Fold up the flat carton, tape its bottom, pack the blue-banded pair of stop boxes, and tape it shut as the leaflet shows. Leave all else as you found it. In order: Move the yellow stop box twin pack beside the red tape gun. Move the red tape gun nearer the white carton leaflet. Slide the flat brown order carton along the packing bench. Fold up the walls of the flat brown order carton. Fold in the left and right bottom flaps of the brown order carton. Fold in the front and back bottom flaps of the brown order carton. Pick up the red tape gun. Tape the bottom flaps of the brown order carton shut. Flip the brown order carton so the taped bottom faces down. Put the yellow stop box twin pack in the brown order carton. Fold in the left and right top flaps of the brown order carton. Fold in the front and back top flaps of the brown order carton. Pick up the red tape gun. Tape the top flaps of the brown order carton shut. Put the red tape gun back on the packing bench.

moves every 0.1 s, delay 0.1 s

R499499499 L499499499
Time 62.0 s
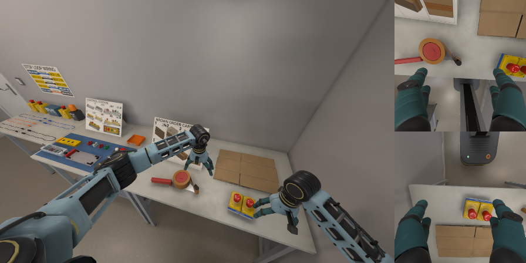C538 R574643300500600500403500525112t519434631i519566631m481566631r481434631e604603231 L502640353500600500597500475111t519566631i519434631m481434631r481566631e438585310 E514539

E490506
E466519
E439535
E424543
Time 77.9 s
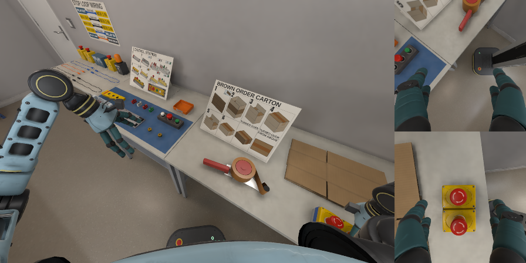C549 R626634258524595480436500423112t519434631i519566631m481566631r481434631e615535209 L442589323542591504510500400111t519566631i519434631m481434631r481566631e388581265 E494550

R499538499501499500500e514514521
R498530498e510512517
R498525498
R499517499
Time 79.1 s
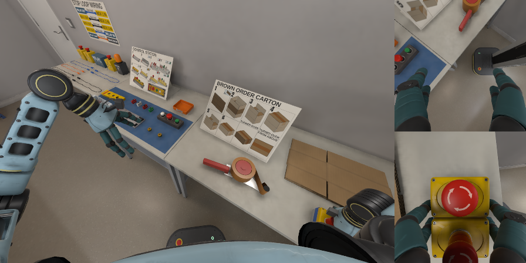C549 R626648258524595481437500422090t519447631i519553631m481553631r481444631e620541216 L442589323542591504510500400111t519566631i519434631m481434631r481566631e388581265 E494550

Rt500532499i500450494m500450494r500552494
Rt500537497i500444489m500444489r500556490
R500498499
R500489498
R500476499
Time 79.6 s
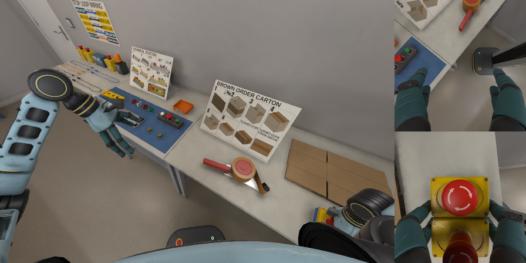C549 R626648258524595481437500422085t519449632i519551633m481551633r481449633e620541216 L442589323542591504510500400111t519566631i519434631m481434631r481566631e388581265 E494550

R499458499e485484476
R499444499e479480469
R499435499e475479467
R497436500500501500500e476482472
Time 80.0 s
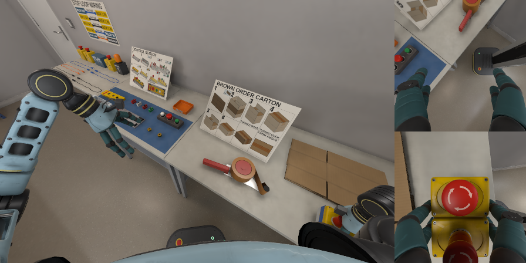C549 R625637258524595481437500422085t519449632i519551633m481551633r481449633e615536210 L442589323542591504510500400111t519566631i519434631m481434631r481566631e387581265 E494550

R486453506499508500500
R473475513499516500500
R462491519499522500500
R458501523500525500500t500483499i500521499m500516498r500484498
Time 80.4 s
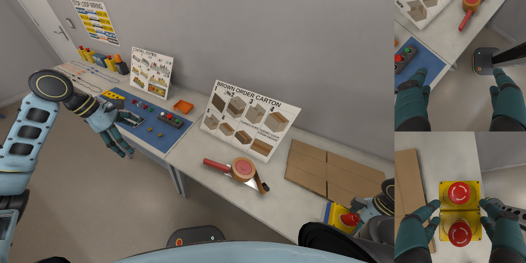C549 R623621260523595479432500427034t519471632i519522632m481527633r481473633e611532205 L442589323542591504510500400111t519566631i519434631m481434631r481566631e388581265 E494550

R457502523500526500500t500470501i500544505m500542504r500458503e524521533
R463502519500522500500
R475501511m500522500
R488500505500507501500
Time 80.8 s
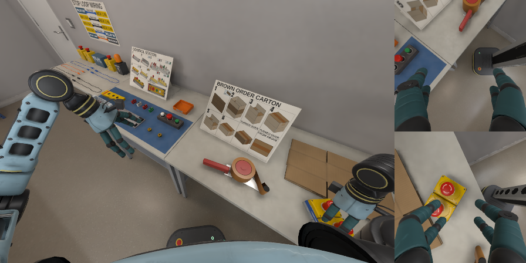C549 R609621267517595474415501448069t519455631i519539632m481540632r481459632e618538214 L442589323542591504510500400111t519566631i519434631m481434631r481566631e388581264 E494550

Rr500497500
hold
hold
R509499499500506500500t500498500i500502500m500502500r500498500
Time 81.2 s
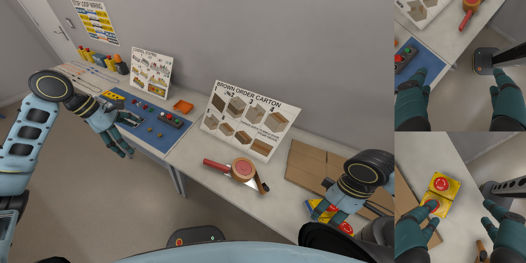C549 R606622269514595473412500453080t519452631i519548631m481548631r481451631e620540217 L442589323542591504510500400111t519566631i519434631m481434631r481566631e388581265 E494550

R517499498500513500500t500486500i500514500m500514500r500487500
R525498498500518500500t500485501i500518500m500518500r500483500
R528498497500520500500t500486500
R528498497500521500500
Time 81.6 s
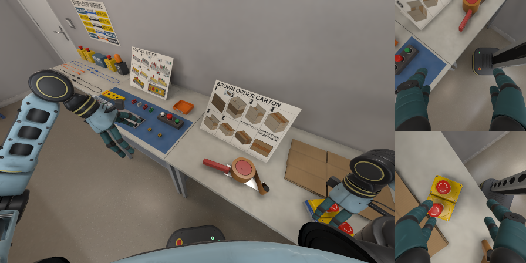C549 R610621269511595471407500463102t519441631i519558632m481559632r481442631e619539215 L442589323542591504510500400111t519566631i519434631m481434631r481566631e388581264 E494550

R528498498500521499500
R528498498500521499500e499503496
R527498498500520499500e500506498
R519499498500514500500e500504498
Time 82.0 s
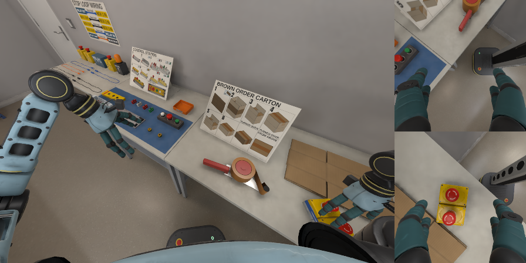C549 R619621268504595469401500486112t519434631i519566631m481567631r481434631e619539214 L442589323542591504510500400111t519566631i519434631m481434631r481566631e388581265 E494550

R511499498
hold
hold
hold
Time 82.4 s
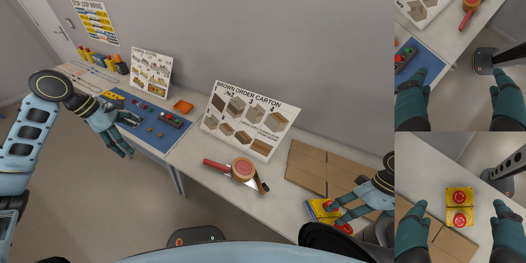C549 R624621268500595469400499498112t519434631i519566631m481567631r481434631e618540214 L442589323542591504510500400111t519566631i519434631m481434631r481566631e388581265 E494550

hold
hold
hold
R499499498
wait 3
R499518499
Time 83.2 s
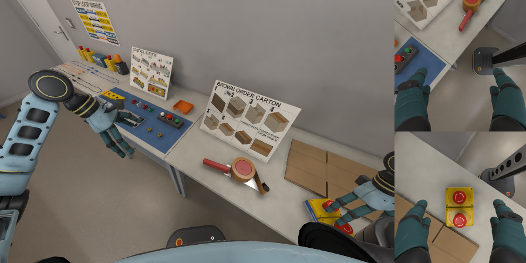C549 R624620268500595469400500498112t519434631i519566631m481567631r481434631e618540214 L442589323542591504510500400111t519566631i519434631m481434631r481566631e388581265 E494550

R499537500501500499500
R499553500
R499556499e510512523
R499549499
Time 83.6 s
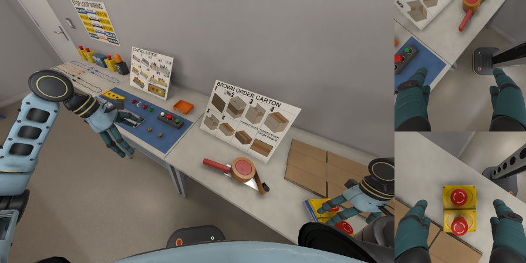C549 R624632268501595469400500498112t519434631i519566631m481567631r481434631e620541218 L442589323542591504510500400111t519566631i519434631m481434631r481566631e388581265 E494550

R499539498
R500530498
R500524498
R499516499
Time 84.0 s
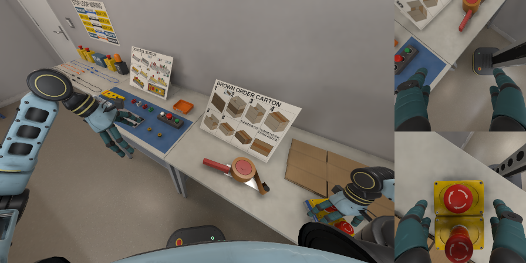C549 R624644268501595469400500498112t519434631i519566631m481567631r481434631e623544224 L442588323542591504510500400111t519566631i519434631m481434631r481566631e388581265 E494550

R499509499500499500500
hold
Rt500506500i500494500m500494500r500506500
Rt500512500i500488500m500487500r500512500
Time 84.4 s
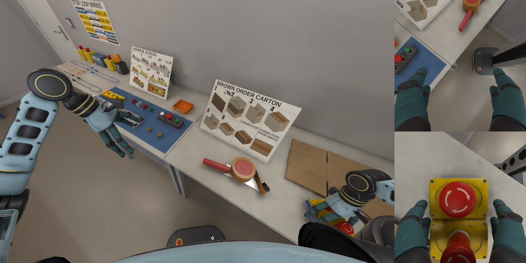C549 R624648268501595469400500497112t519434631i519566631m481566631r481434631e624545227 L442588323542591504510500400111t519566631i519434631m481434631r481566631e388581265 E494550

Rt500512500i500488500r500512500
Rt500511500i500489500m500489500r500511500
Rt500509500i500489500m500490500r500497500
Rt500512501i500481502m500481502r500519502
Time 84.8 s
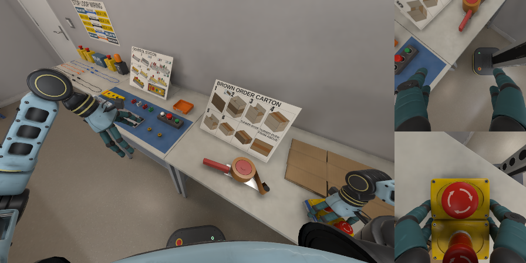C549 R624648268501595469400500497090t519447631i519553631m481553631r481447631e624545227 L442588323542591504510500400111t519566631i519434631m481434631r481566631e388581265 E494550

Rt500526500i500460498m500460498r500542497
Rt500539496i500444489m500444489r500559488
R500498499i500444488m500444488r500556488
R500493499
R499484499i500444488
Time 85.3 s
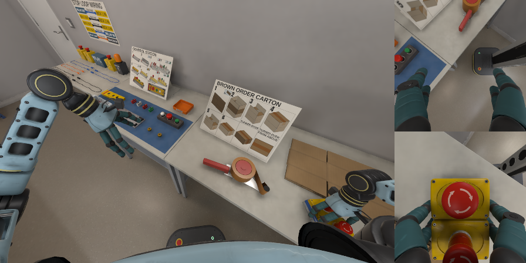C549 R624648268501595469400500497085t519450631i519551632m481551632r481449632e624545227 L442588323542591504510500400111t519566631i519434631m481434631r481566631e388581265 E494550

R499469499
R499455499e492491475
R499442499e489491470
R499438499
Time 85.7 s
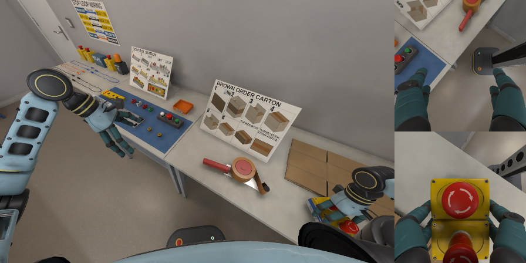C549 R624640268501595469400500497085t519450631i519551632m481551632r481449632e622543222 L442588323542591504510500400111t519566631i519434631m481434631r481566631e387581265 E494550

R499452499
R499472499
hold
hold
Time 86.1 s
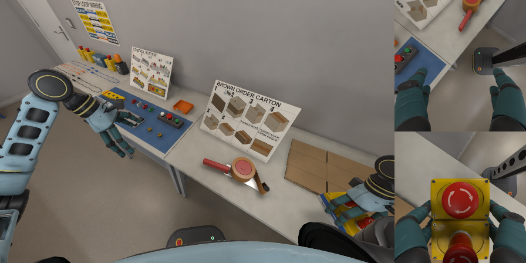C549 R624625268501595470400500497085t519450631i519551632m481551632r481449632e619541215 L442589323542591504510500400111t519566631i519434631m481434631r481566631e388581265 E494550

hold
hold
R482499507500508500500
R464499515500516500500
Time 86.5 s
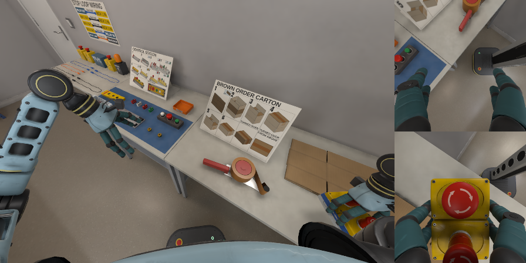C549 R624624268501595469400500497085t519450631i519551632m481551632r481449632e619541215 L442589323542591504510500400111t519566631i519434631m481434631r481566631e387581265 E494550

R449499523500521500500
R444499525500523500500
R443500526500524500500e510514528
R442500525501525500500
